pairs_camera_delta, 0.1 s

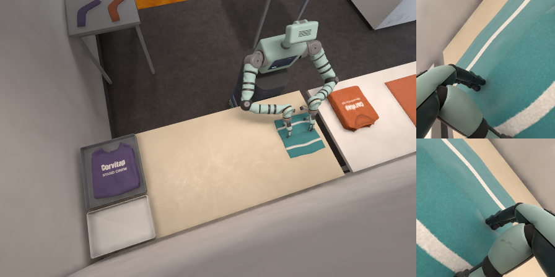R 602 -59 1541, -2 36 93, 33 88 -34, 81, tips 16 -5 103, 17 88 104, 3 90 105. L 780 -109 1565, -2 36 93, -26 -90 35, 81, tips 13 6 102, 18 -90 104, 3 -90 105. Base. Camera 1430, 3 -34 -94

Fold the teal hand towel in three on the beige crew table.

R: position x=-1 y=-4 z=+2 rotation rx=+0.1 ry=+0.0 rz=+0.0 thumb thumb_x=-2 thumb_y=+0 thumb_z=+0 index index_x=+0 index_y=+1 index_z=-1 middle middle_x=+1 middle_y=-1 middle_z=+0 | L: position x=-1 y=-4 z=+2 rotation rx=+0.1 ry=+0.0 rz=+0.0 thumb thumb_x=+0 thumb_y=+0 thumb_z=+0 index index_x=+0 index_y=+0 index_z=+0 middle middle_x=+0 middle_y=+1 middle_z=+0 | base forward=+0 left=+0 turn_left=+0.0
